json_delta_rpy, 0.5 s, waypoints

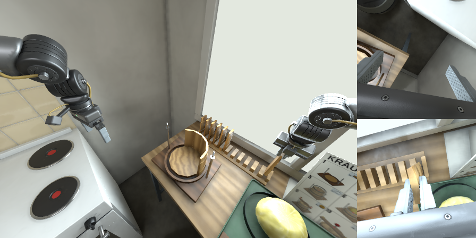R 509 -439 212, 20 -17 -97, -66 -75 -1, 12. L 443 362 342, 0 0 -100, 41 91 0, 110. Base. Camera 136 8 683, 78 7 -62, 9 -100 0

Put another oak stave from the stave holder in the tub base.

{"right": {"position": {"x": -41.9, "y": 70.2, "z": 35.2}, "rotation": {"roll": 0.0, "pitch": 0.3, "yaw": 14.7}, "grip": 0.00}, "left": {"position": {"x": -0.3, "y": 0.5, "z": -0.1}}}
